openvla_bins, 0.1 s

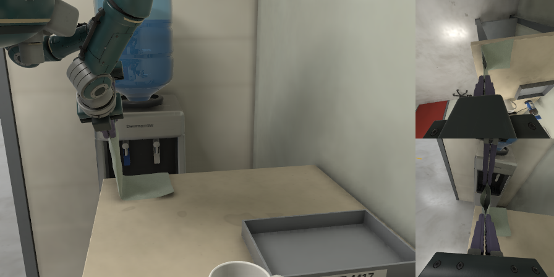R -216 -13 864, -9 39 92, 98 -12 14, 3. L -240 -54 986, 15 98 -11, 98 -13 14, 3. Camera 409, 0 -96 -30

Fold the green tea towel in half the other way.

133 131 130 127 126 130 10 132 130 130 129 128 125 7
